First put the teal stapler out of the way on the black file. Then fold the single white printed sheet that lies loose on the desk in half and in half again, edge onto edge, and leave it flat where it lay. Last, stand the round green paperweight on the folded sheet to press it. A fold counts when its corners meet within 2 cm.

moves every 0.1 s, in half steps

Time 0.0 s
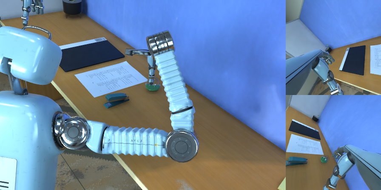C536 R519632471500600500513500599108t516523626i525655627m507655627r489656622l472656603e539643391 L397611527500600500487500401108t516477626i525345627m506345627r489344622l472344603e328605475

hold
R500492497e503500510 L500490497e506504512
R499476494e506496522 L500474493503500500500e514506528
R499460494503500500500e505482526 L499460494e521500533
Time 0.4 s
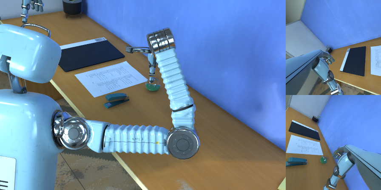C536 R519628470500600501513499599108t516523626i525655627m507655627r489656622l472656603e539643394 L397607526500600501487501401108t516477626i525345627m506345627r489344622l472344603e330606478

R498454496e505470521 L498454496e526492529
R499460502e503466520 L499462502e528494526
R501474506497500500500e502478521 L501478506497500500500e530504527
R501492506e502496524 L501496508e525516526
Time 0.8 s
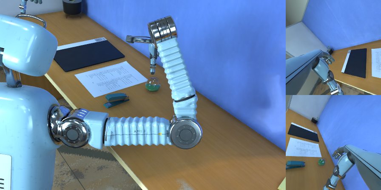C536 R519621471500600500513500599108t516523626i525655627m507655627r489656622l472656603e540637398 L397600526501600500486500401108t516477626i525345627m506345627r489344622l472344603e335605484

Re501504516 Le514512515
hold
hold
hold
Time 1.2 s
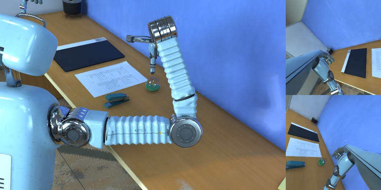C536 R519621471500600500513500599108t516523626i525655627m507655627r489656622l472656603e540637400 L397600527500600500487500401108t516477626i525345627m506345627r489344622l472344603e337607485

R483518510500490500500t500505500i500494500m500494500r500494500l500497503 L506524489499512502500e480508493
R466538519500478500500t500509502i500488500m500488500r500488500l500491503 L513548480498524503500e457512481
R457550525500472500500t500510501i500488500m500488500r500488500 L514560478495530504500e447512473
R453552527500468500500t500510500i500488500m500488500r500488500l500488500 L516560475493534502500e449514472
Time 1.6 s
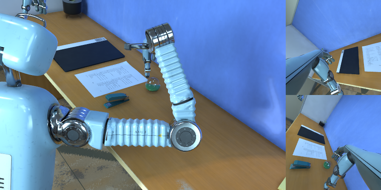C536 R512630476500600500497500600094t516532628i525643627m506643627r489643622l472646607e541641400 L400611523497600498469497405108t516477626i525345627m506345627r489344622l472344603e330609482

R451554529500468500500t500512500i500488500m500488500r500488500l500489499 L516562475493534502500e454524478
R453556530502468501500i500488500m500488500r500488500l500489499 L516566475496534502500
R451556529502468501500i500490500m500489500r500490500l500491499 L516564475496534502500
R450556527502468501500t500505499i500495500m500495500r500495500l500495500 L517562473493532502500
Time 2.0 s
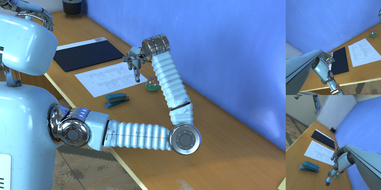C536 R502642482501600499473501596070t516542628i525628627m506628627r489629622l472632606e541646399 L403625517494600496446493416108t516477626i525345627m506345627r489344622l472344603e322615479

R450556527502468501500t500507500i500497500m500497500r500497500l500497500 L516564475493532502500e480540500
R451556529502468501500t500501500 L516564475495534504500
R452556531502468501500t500507501i500493500m500496500 L516564475495534504500
R453552527502468501500t500504500i500499500m500499500 L517562473496532502500
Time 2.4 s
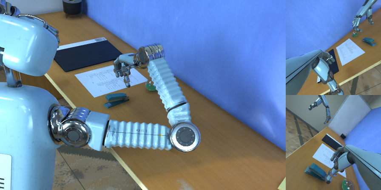C536 R491655489500600499450501587060t516548628i525623627m506625627r489627622l472630606e541648402 L407639511489599494427488433108t516477626i525345627m506345627r489344622l472344603e318623479

R461546523502472501500i500501500 L516562475494532501500
R470534517502480501500t500502499 L516562475493532502500
R483518510502490501500t500502500i500498500m500499500 L516564475495532504500
Rt500509500i500493500m500496500 L516562475495532504500
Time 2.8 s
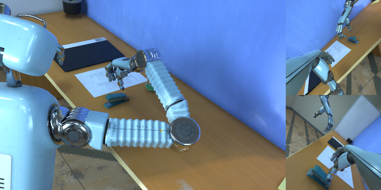C536 R486661492500600500440500580057t516551628i525624627m506625627r489627622l472630606e541647404 L410653506485599494413484453108t516477626i525345627m506345627r489344622l472344603e316631479

Rt500501500i500501500m500501500 L515556476496530502500
R500500500500500500500 L511544481496524502500
L506526489
L502508497500504500500
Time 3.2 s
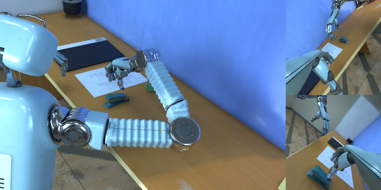C536 R486661492500600500440500580058t516552628i525626627m506626627r489627622l472630606e541647404 L412661503483598494408482466108t516477626i525345627m506345627r489344622l472344603e317636480

hold
hold
R500522497t500504500i500496500m500496500r500496500l500496500
R498544496t500505500m500498500
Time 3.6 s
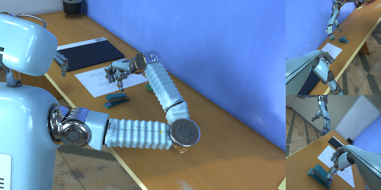C536 R486664492500600500440500580054t516554628i525624627m506624627r489625622l472628606e541648404 L412661503483598494407482467108t516477626i525345627m506345627r489344622l472344603e317636480

R500552497t500503500m500497500
R500550497t500506500i500495500m500497500
R500548500t500499500i500499500m500499500
R500542500t500499500i500501500
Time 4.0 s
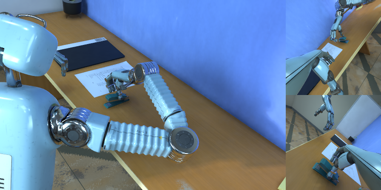C536 R486675492500600500440500580048t516557628i525620627m506622627r489624622l472626606e540655401 L412661503483598494407482467108t516477626i525345627m506345627r489344622l472344603e316636480

R498524499e498506493
Re500496493
R501500498
hold
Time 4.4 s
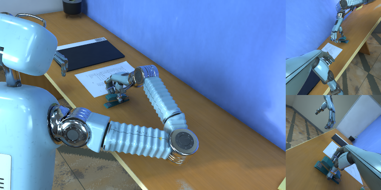C536 R486677492500600500440500580050t516556628i525622627m506623627r489624622l472626606e540655399 L412661503483598494407482467108t516477626i525345627m506345627r489344622l472344603e316636480

Rt500505499i500494500m500494500r500494500l500494500
Rt500511498i500488500m500488500r500488500l500488500
Rt500511499i500488500m500488500r500488500l500488500
Rt500508501i500488500m500488500r500488500l500488500
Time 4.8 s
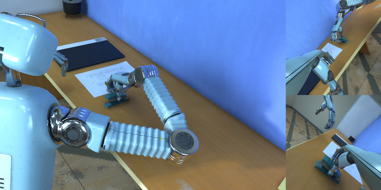C536 R486677492500600500440500580028t516566627i525610627m506611627r489612622l472614606e540655399 L412661503483598494407482467108t516477626i525345627m506345627r489344622l472344603e316636480

Rt500501500i500501500m500501500r500495500l500495500
Rt500501500i500501500m500503500
Rt500503499
Rt500508498i500495499m500496499r500499500l500497500
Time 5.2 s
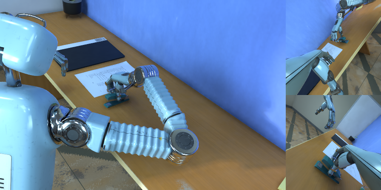C536 R486677492500600500440500580027t516568627i525610627m506612627r489609623l472610606e540655399 L412661503483598494407482467108t516477626i525345627m506345627r489344622l472344603e316636480

hold
Rt500506499i499495500
Rt501506499i499495499
Rt501506499m500497500
